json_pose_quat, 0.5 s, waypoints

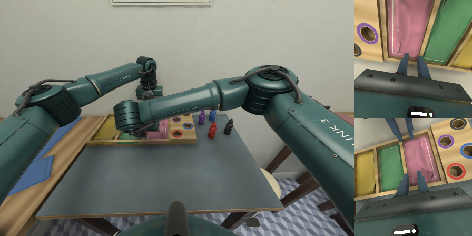R 474 117 77, 66 3 -75, 2 -100 -2, 22. L 604 121 74, 4 2 -100, 1 100 2, 23. Base. Head 0 37. Camera 116 0 396, 80 0 -60, 0 -100 0
{"right": {"position": [0.474, 0.117, 0.077], "rotation": [0.015, -0.935, -0.005, -0.354], "gripper": 0.022}, "left": {"position": [0.604, 0.121, 0.074], "rotation": [0.020, 0.004, 1.000, 0.011], "gripper": 0.023}, "base": [0.000, 0.000, 0.000], "head": [0.000, 0.649]}

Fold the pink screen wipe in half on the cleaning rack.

{"right": {"position": [0.481, 0.108, 0.055], "rotation": [0.013, -0.935, -0.032, -0.354]}, "left": {"position": [0.607, 0.117, 0.052], "rotation": [0.020, -0.008, 1.000, 0.003], "gripper": 0.026}}
